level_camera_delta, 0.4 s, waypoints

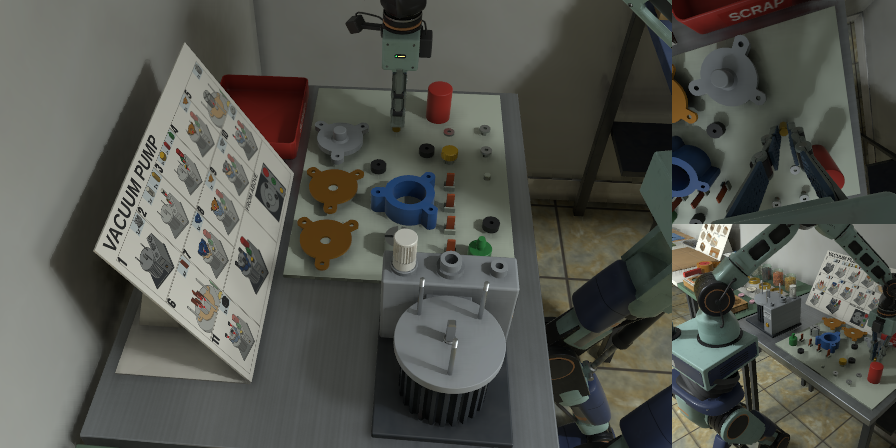R 94 825 1053, 0 100 0, 10 0 100, 14. Base. Camera 873, -2 73 69, 100 2 0

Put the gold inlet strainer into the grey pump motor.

R501420491500500500486 B500500500
